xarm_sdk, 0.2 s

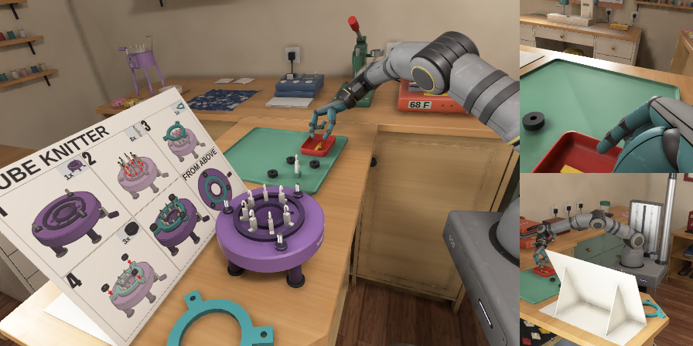R 448 -369 49, 19 59 -78, 95 -30 1, 13, tips 13 21 105, 13 58 106, 5 37 59. Base. Camera 419 448 425, 23 -82 -52, -97 -20 -11
arm.set_servo_cartesian([448.4, -368.6, 48.7, 179.6, -38.5, 72.9])
arm.set_gripper_position(140)
arm.move_thumb(12.9, 21.4, 104.5)
arm.move_index(13.1, 58.0, 105.9)
arm.move_middle(5.3, 36.6, 59.4)
base.move(0.0, 0.0, 0.0)

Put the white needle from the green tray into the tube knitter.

arm.set_servo_cartesian([448.6, -368.4, 48.5, 179.6, -38.5, 72.9])
arm.set_gripper_position(144)
arm.move_thumb(13.4, 20.9, 104.5)
arm.move_index(13.0, 57.8, 105.8)
arm.move_middle(5.3, 36.5, 62.0)
base.move(0.0, -0.1, 0.0)
